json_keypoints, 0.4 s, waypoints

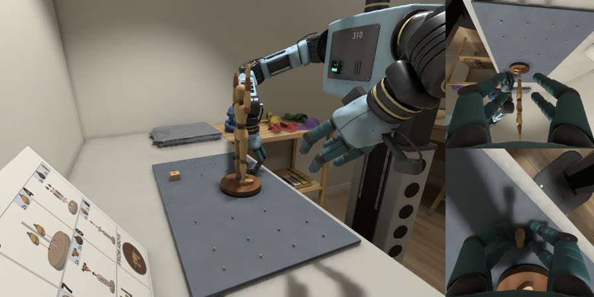R 388 -86 810, -7 -10 -99, -81 59 0, 30, tips 19 -23 131, 19 23 131, -19 23 131, -19 -23 131. L 382 320 1005, 17 -65 -74, 97 24 0, 41, tips 18 28 131, 19 -29 131, -19 -28 131, -19 28 131. Base. Camera 634 685 1165, -18 -93 -34, -98 19 -2
{"right": {"points": [396.3, -74.7, 928.7, 407.8, -101.0, 809.5, 367.4, -71.6, 809.6], "thumb": [18.6, -23.0, 131.0], "index": [18.6, 23.1, 131.2], "middle": [-18.6, 22.8, 131.2], "ring": [-18.6, -23.2, 131.0]}, "left": {"points": [362.1, 398.7, 1093.5, 411.5, 327.7, 1004.9, 352.5, 313.0, 1004.7], "thumb": [18.4, 28.5, 131.2], "index": [18.6, -28.6, 131.0], "middle": [-18.6, -28.2, 131.0], "ring": [-18.6, 27.9, 131.1]}, "base": [0.0, 0.0, 0.000]}

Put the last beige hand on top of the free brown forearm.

{"right": {"points": [396.3, -74.2, 927.3, 401.1, -95.6, 808.1, 374.1, -76.0, 808.2], "thumb": [18.6, -14.0, 131.0], "index": [18.6, 14.5, 131.2], "middle": [-18.6, 15.3, 131.2], "ring": [-18.6, -14.9, 131.0]}, "left": {"points": [362.3, 398.7, 1093.5, 411.5, 327.8, 1004.8, 352.8, 313.2, 1004.6], "thumb": [18.4, 29.3, 131.2], "index": [18.6, -28.7, 131.0], "middle": [-18.6, -27.7, 130.9], "ring": [-18.6, 27.7, 130.8]}}
